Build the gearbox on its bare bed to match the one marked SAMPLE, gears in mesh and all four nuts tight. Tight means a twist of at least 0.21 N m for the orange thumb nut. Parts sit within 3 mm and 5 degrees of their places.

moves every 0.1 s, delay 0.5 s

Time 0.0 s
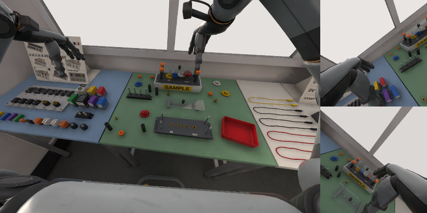C551 R535548349500600500505500600096t517487622i529606624m506607625r482607621e607538291 L417553344499600500495500400096t517513622i529394623m506393625r482393621e379563261

hold
B495500500
B481500500
B467500500
B459500500
B461500500
B471500500
B488500498
B499500488
B501500470
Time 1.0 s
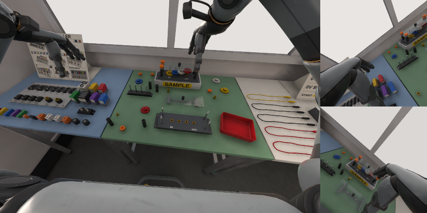C551 R535548349500600500505500600096t517487622i529606623m506607625r482607621e607538292 L417553343499600499495499400096t517513622i529394623m506393625r482393621e379563262

R502500501 L502500501 B500500454
B500500449
R503498496 B500500456
R500501500 B500500473
R497501502
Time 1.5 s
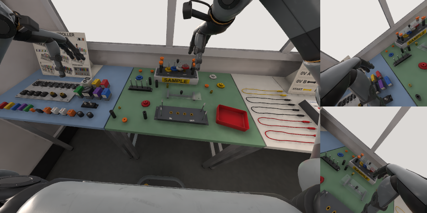C551 R535548349500600500505500600096t517487622i529606623m506607625r482607621e607538291 L417553343500600500495500400096t517513622i529394623m506393625r482393621e379563259

R496500501 L496501500
hold
hold
hold
hold
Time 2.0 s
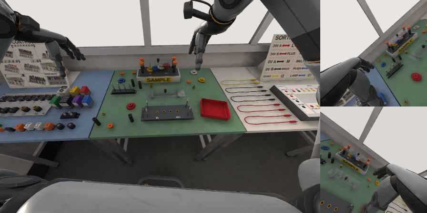C551 R535548349500600501505500600096t517487622i529606623m506607625r482607621e607538290 L417553344499600500495500400096t517513622i529394623m506393625r482393621e378563260

hold
hold
hold
hold
R500502500 L500502500
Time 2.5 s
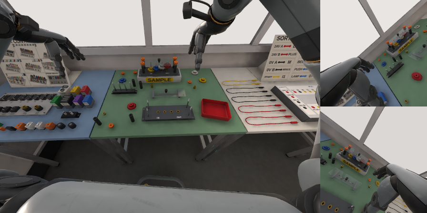C551 R535548349500600500505500600096t517487622i529606623m506607625r482607621e607538291 L417553343499600500495500400096t517513622i529394623m506393625r482393621e379563261

R500508500e500508500 L500508500e500508500
R500516500e500517500 L500516500e500516500
R500522500e501521500 L500522500e500522500
R500525500e501522499 L500525500e500524498
R500524500e501522499 L500524500e500523499
R500521500e500522500 L500521500e500521500
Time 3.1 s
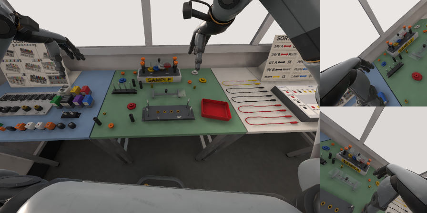C551 R535548349500600500505500600096t517487622i529606623m506607625r482607621e607538291 L417553343499600500495500400096t517513622i529394623m506393625r482393621e379563261

R500516500e499519501 L500516500e500517502
R500509500e499513501 L500508500e500511502
hold
hold
hold
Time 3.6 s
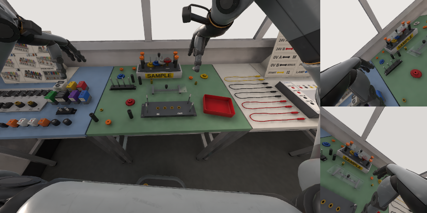C551 R535549349500600500505500600096t517487622i529606623m506607625r482607621e607539290 L417555343500600500495500400096t517513622i529394623m506393625r482393621e379564260

hold
hold
hold
R498501499499500502500
R494501498499500505500
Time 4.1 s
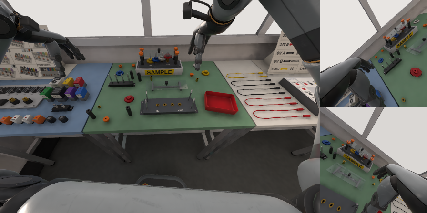C551 R535548349500600501505499600096t517487622i529606623m506607625r482607621e607539291 L417553344499600500495500400096t517513622i529394623m506393625r482393621e379563261

R490502498498500508500e502500498
R486503497497500511500e503500497
R483502496496501514500e503501497
R480501495494501518500e503502497
R477499494493502521500e503502497
R475496493491504524500e505505496
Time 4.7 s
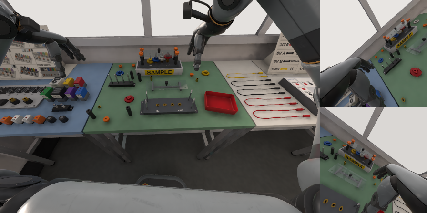C551 R534548349496600500505501600096t517487622i529606623m506607625r482607621e607540291 L417553344499600500495500400096t517513622i529394623m506393625r482393621e379563261

R473492492488505528500e505503495
R472487493486507531500e505505495
R473481494483509533500e504506496
R476474497480511536500e506506494
R481468502476513539500e508506492
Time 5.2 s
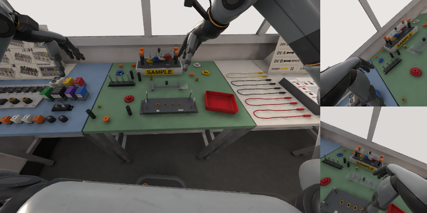C551 R522549346468594491505512599096t517487622i529606623m506607625r482607621e609539289 L417553344499600500495500400096t517513622i529394623m506393625r482393621e379563261

R488463509472515541500e507504492
R497458518469518543500e506504492
R508457528465520544500e508506491
R520458538462521546500e507508492
R533463548459522548500e507507491
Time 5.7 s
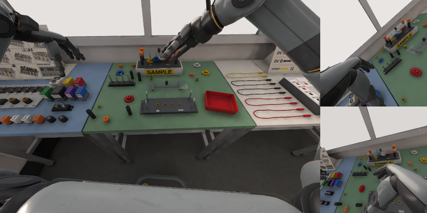C551 R506538342420555477503543590096t517487622i529606623m506607625r482607621e611542287 L417553344500600500495500400096t517513622i529394623m506393625r482393621e379563261

R542472553457522548500e506504492 Le500499500
R542480551458518545500e503502496 Le500499500
R534484545461513541500e499499502
R526489541462509539500e496495505
R524498541462508538500e495493506
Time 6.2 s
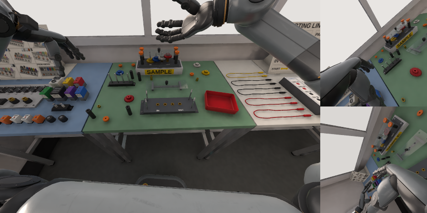C551 R508510358408462508470583547096t517487622i529606623m506607625r482607621e615544282 L417553344500600500495500400096t517513622i529394623m506393625r482393621e379563261

R524508540461508537500e494495507
R524517539460508536500e495493506
R522525536460509535500
R518532531460509534500
R514535526461509532500
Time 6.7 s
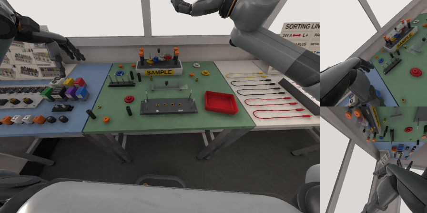C551 R528501386462441571417555502096t517487622i529606623m506607625r482607621e614543283 L417553344499600500495500400096t517513622i529394623m506393625r482393621e379563261

R509537520461510531500e492491508
R504538514462510529500
R499540507463509527500
R503534504463512525500
R511521502467516519500
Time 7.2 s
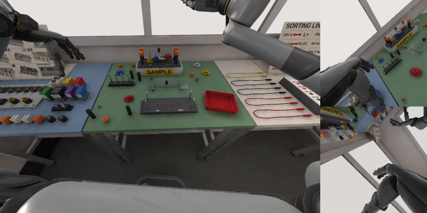C551 R540512405497490599400496497096t517487622i529606623m506607625r482607621e611539286 L417553344499600500495500400096t517513622i529394623m506393625r482393621e379563261

R520506500473518512500e491493507
R524497497477517508500e491495507
R522497493479515507500e493496505
R519497490481513506500e494496504
R516498488482511505500e494496504
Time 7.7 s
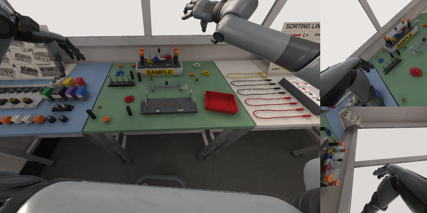C551 R544537412502565576421455541096t517487622i529606623m506607625r482607621e606533291 L417553344499600500495500400096t517513622i529394623m506393625r482393621e379563261

R513498486482510505500e493497504
R510498485483508505500e494497503
R507499484485507504500e494497505
R506498485487506503500e496497502
R505498486488504503500e496498501
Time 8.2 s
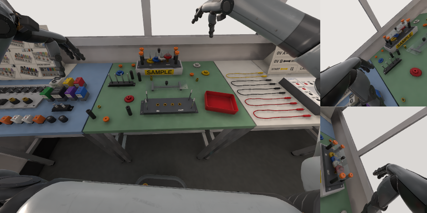C551 R555538409507589545442467575096t517487622i529606623m506607625r482607621e603532293 L417553344499600500495500400096t517513622i529394623m506393625r482393621e379563261

R503498488490503503500e496498502
R502499490492503502500e497499502
R502499492493502502500
R502500494495501501500
hold
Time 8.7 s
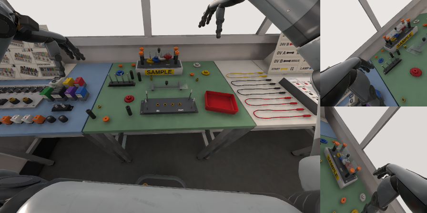C551 R560538399503599513457489590096t517487622i529606623m506607625r482607621e600530295 L417553344499600500495500400096t517513622i529394623m506393625r482393621e379563261

R500499499
hold
hold
hold
hold
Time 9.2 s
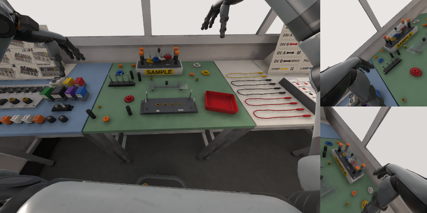C551 R561538394500600501461499592096t517487622i529606623m506607625r482607621e599529296 L417553344499600500495500400096t517513622i529394623m506393625r482393621e379563261

Lr501508501
Lr503537497
R500500499 Lr505562472
Lr504556453
Lr502529451
hold
Lr500500490
Lr500500497
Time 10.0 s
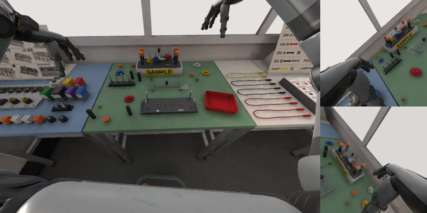C551 R561537394500600500460500592096t517487622i529606623m506607625r482607621e599529296 L417553344499600500495500400096t517513622i529394623m506393625r484417621e379563261

R500500500
Rr501492501
Rr503463497
Rr505438472
Rr504445451
Rr502471455
Rr500493475
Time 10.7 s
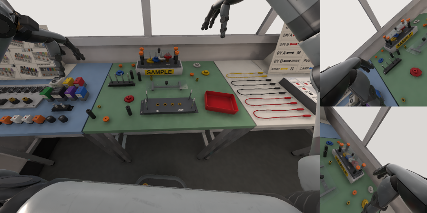C551 R561537393500600500461500592096t517487622i529606623m506607625r482607621e599529296 L417553344499600500495500400096t517513622i529394623m506393625r487460568e379563261

Rr500499492
Rr500500494
R500502500t500505501i499495501m500494500 L500499500t500495502i499505501m500506500
R500505500t500511502i499489501m500489500 L501497502t500489502i499511501m500511500
R500510500t500513502i499489501m500488500 L501496504500501500500t500489502i499511501m500512500
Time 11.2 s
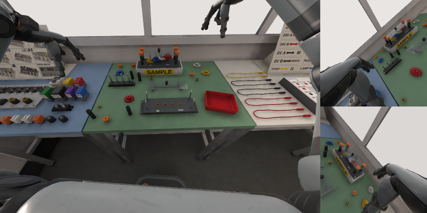C551 R561537393500600500461500592096t517487622i529606623m506607625r487540578e599529296 L417553344499600500495500400096t517513622i529394623m506393625r487460567e379563261

R501515500t500512501i499488500m500488500 L502497505t500490500i499512500m500512500
R501519500499499500500i499488500m500488500 L502499508500502500500t500490500i499512500m500512500
R500523500i499489500m500488500 L503502513500503500500t500491500i499511500m500512500
R499528501t500503498i499489500m500488500 L504505517500504500500t500488500i499511500m500512500
R500531501500499500500t500508499i499488500m500488500 L505506519500504500500t500489500i499511500m500512500
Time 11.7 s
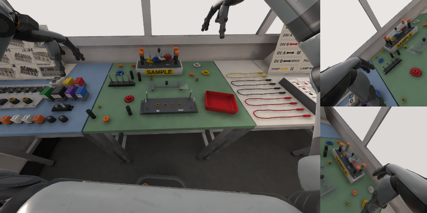C551 R561538393500600500460500592094t517491623i528600625m506602625r487540567e599530296 L417552344500600500495500400093t517508623i528400625m506399625r487460567e379562261

R500532501t500511500i499488500m500488500 L505508520501504500500t500490500i499512500m500512500
R501532500500499501500t500512500i499488500m500488500 L506511521501505500500t500491500i499512500m500512500
R500532500t500511500i499494500m500495500 L506513521500505499500t500491500i499513500m500512500
R500532500500499500500t500510500i500495500m500495500 L505513522500504500500t500490500i499506500m500505500
R499532500t500510500m500496500 L505513521501504500500t500489500i500505500m500505500
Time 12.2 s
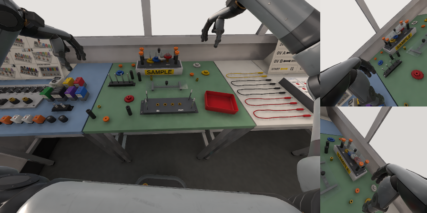C551 R561550394500600500460500592062t517504624i527582625m506583625r487540567e602535295 L418553350499600500490499400058t517492624i527418625m506417625r487460567e380559265

R500532500500499500500t500502499i500496499m500497499r500500499e505510497 L505514521501505499500t500497499i500504499m500503499r500500499
R500532500t501511497i499492498m500492497r500500498 L505515520501505500500t501489497i499509498m500509498r500500497
R500531500t500503500i500499500m500499500r500501500 L505515520501504500500t500497500i500501500m500502500r500500499
R500530500t500505500i500499500m500498500r500501500 L505516519500504500500t500494499i500502500m500502500
R500526500t500511498i500496499m500496499r500501498 L505516519500504500500t501488497i500504499m500504498r500499498
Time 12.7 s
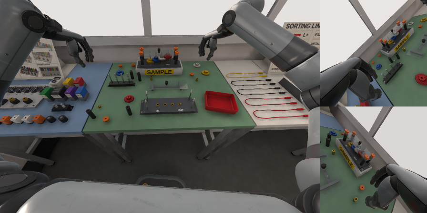C551 R561569394500600500458500591030t517521624i525567625m506568625r487540567e606545292 L421560363499600499481499402024t517476624i525436625m506435625r487460567e383560272

R500521500500499500500t499499500i500502500m500501500r500500501 L504516517501503500500t499501500i500497500m500498500r500500501
R500516500t499497501i500504501m500503501r500499501 L504515515501503500500m500497501
R500512499 L503514512501503500500t499507502r500500502
R500510499t500497501 L503513511500503500500
R500507500 L502512509500502500500t500501501
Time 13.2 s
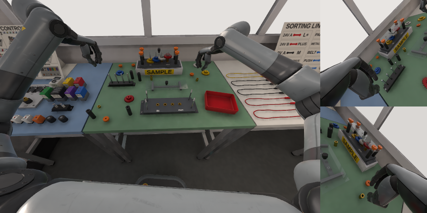C551 R561585394500600500457500590018t517528623i525563624m506563624r487541566e607550291 L424567373500600499473499404011t517468623i525440624m506440624r487460566e386562278

R500503500 L502509506
L500507503
L500506501
L500504500
L501502500
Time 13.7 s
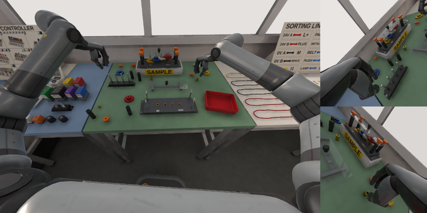C551 R561593394500600500456500590021t516528623i525566625m506565624r487540567e607553291 L426575381500600499467499405014t517468623i525438624m506438624r487460567e390565282

hold
L500500500
hold
L500501500500501500500
L500505499
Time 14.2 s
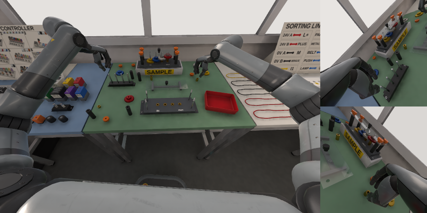C551 R561594394500600500456500590021t517528623i525566625m506565624r487540567e607554291 L426579383500600500467500406014t517469624i525438624m506438625r487460567e391567283

L500512499
L500519499
L500523499
L500522500
L500518500
L500512500
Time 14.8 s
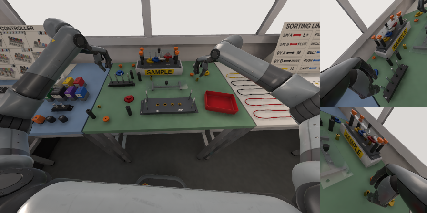C551 R561594394500600500456500590021t517528623i525566625m506565624r487540567e607554291 L426581383500600500466500406014t517469624i525438624m506438625r487460567e391567283

L500506500
L500502500
hold
Lt500496500i500502500m500503500
Lt500494500i500504500m500505500
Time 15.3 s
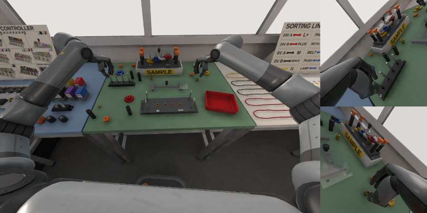C551 R561594394500600499456500590021t517528623i525566625m506565624r487540567e607554290 L426591382500600500466500406014t517469624i525438624m506438625r487460567e390572280

Lt500494500m500505500
Lt500494500i500504500m500505500
Lt500495500i500504500m500505500
Lt500495500i500504500m500505500
Lt500499500m500504500
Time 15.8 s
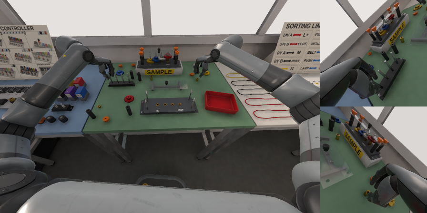C551 R561594394500600500456500590021t517528623i525566625m506565624r487540567e607554291 L426593382500600500466500406013t517468624i525438624m506439625r487460567e390572280

Lt501495498i500501499m500501499
Lt501491497i500503499m500502498r500500497
hold
Lt501492497i500505498m500503498r500500497
Lt501494498m500502499r500500497
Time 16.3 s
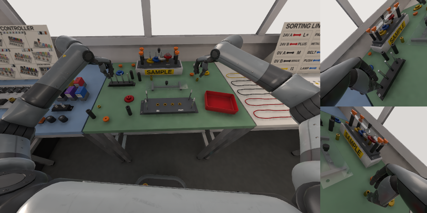C551 R561594394500600500456500590021t517528623i525566625m506565624r487540567e607554291 L426593382500600500466500406000t516461624i524443625m506446625r487460567e390572280

Lt501496499r500500497
Lt501495499i500503500r500500497
Li500503499
Lr500499498
hold
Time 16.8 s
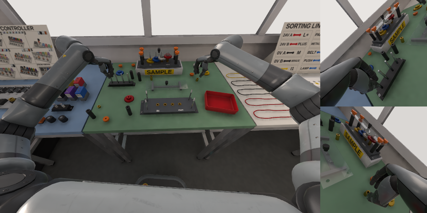C551 R561594394500600499456500590021t517528623i525566625m506565624r487540567e607554291 L426593382500600500466500406000t517458623i524443625m506447624r487460564e390572280

hold
L499499499
L499497498
L499492498
L500485499
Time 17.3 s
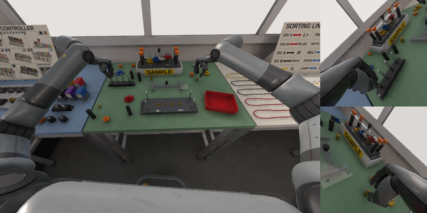C551 R561594394500600500456500590021t517528623i525566625m506565624r487540567e607554291 L426593382500600500466500406000t517458624i524443625m506448624r487459560e390572280

L501472499
L502462498500501500500
L511458493500503499500
L521460486500506499500
L530468480501509499500
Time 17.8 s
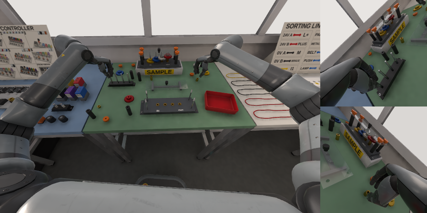C551 R561594394500600499456500590021t517528623i525566625m506565624r487540567e607554291 L426592382500600500466500406000t517458624i524443625m506448624r487459559e390572279

L537474476501510499500
L540481474501511499500t501494498i500505499m500502499e501495503
L542486473501512499500r500499499
L542489472501513499500t501493497m500503499r500499498
L543492472501513498500t501493497
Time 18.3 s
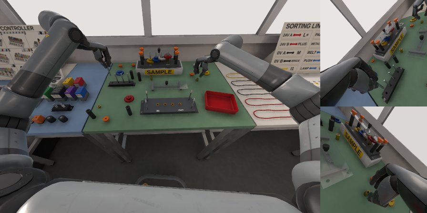C551 R561594394500600499456500590021t517528623i525566625m506565624r487540567e607554291 L431573379501600500461501408000t517458624i524443625m506448624r487459559e390565283

L543495473500512498500
L543497472500512499500
L544499472501513499500
L544501472501513498500t501496499m500499500
L543505472501512498500r500500501
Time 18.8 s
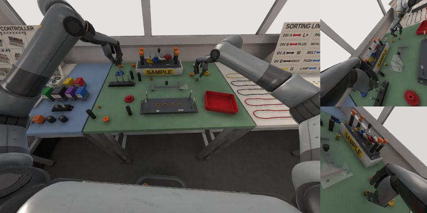C551 R561594394500600499456500590021t517528623i525566625m506565624r487540567e607554291 L453563365502600503443504418000t517458623i524443625m506448624r487458558e391564285

L542508473501512498500
L539514475501511499500i500504499
L534520479501510499500
L523527486500507499500
L511533493500503499500
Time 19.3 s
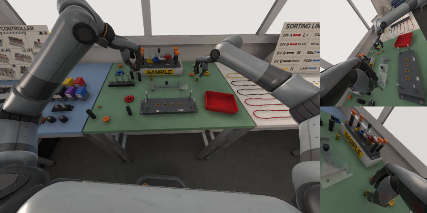C551 R561594394500600499456500590021t517528623i525566625m506565624r487540567e607554291 L479562348506600504424507436000t517457623i524443625m506449623r487458557e398567291

L503535497500501499500
L500534499
L500526500
L500517500
L500509500
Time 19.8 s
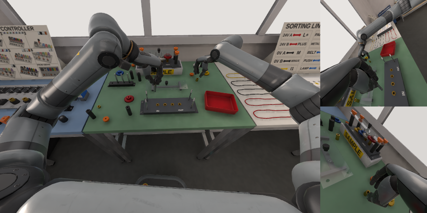C551 R561594394500600500456500590021t517528623i525566625m506565624r487540567e607554291 L497572338508600504414509450000t517456623i524442625m506449623r487458558e402574292

hold
hold
hold
L499503500497500498500
L499506499494500497500
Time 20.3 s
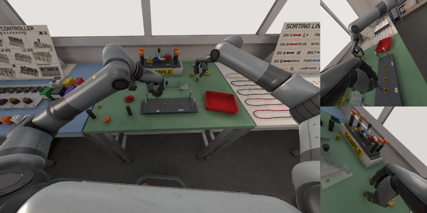C551 R561594394500600499456500590021t517528623i525566625m506565624r487540567e607554290 L497586337509600504414510450000t517457623i524442625m506449623r487458558e400579287

L499507499
L499506500
L500507500
L500508499499500500500
L500508500t500496498i500504498m500501500
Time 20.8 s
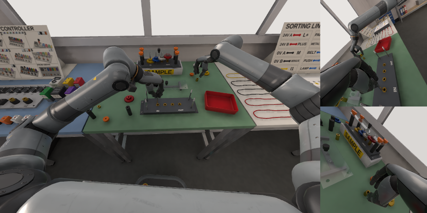C551 R561594394500600500456500590021t517528623i525566625m506565624r487540567e607554291 L497588337511599501414510450000t517457623i524442625m506449623r487458558e400580287

L500507500t500495498i500504498
L500506500r500500499
L500505500
hold
L499505500
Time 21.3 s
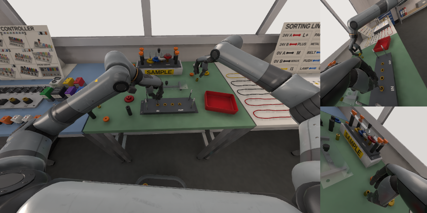C551 R561594394500600500456500590021t517528623i525566625m506565624r487540567e607554291 L497591337512599498414509450000t518455623i524444625m506450623r487458558e400582285

hold
hold
L500499500
L500495500499500500500
L499494502496500498500
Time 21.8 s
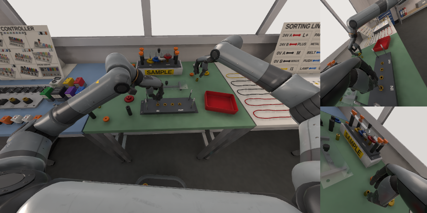C551 R561594394500600500456500590021t517528623i525566625m506565624r487540567e607554291 L497592337512599499414510450000t518454622i524444624m506451622r487458557e400582285

L498496502493501496500
L499498501494501497500t499497499m500501499r500499499
hold
hold
hold
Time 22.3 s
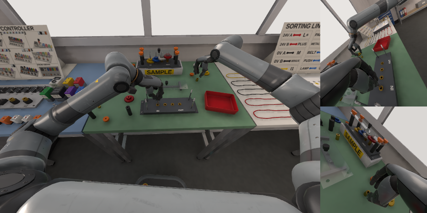C551 R561595394500600499456500590021t517528623i525566625m506565624r487540567e607554290 L497591337512599497414509450000t518454622i524444624m506450623r487458557e400582285

L499500501501506502500
L498500502502513504500
L499500501502513504500
L501501500502511502500
L501502499501506501500
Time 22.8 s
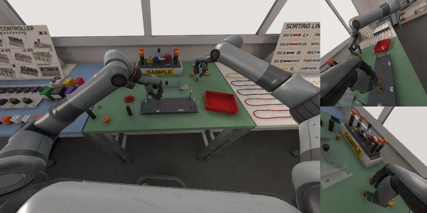C551 R561594394500600500456500590021t517528623i525566625m506565624r487540567e607554291 L497590337515598490414509450000t518454622i524445624m506450622r486457556e400582285

L500502500
L500504500
L500506500
L500506500
L500506500
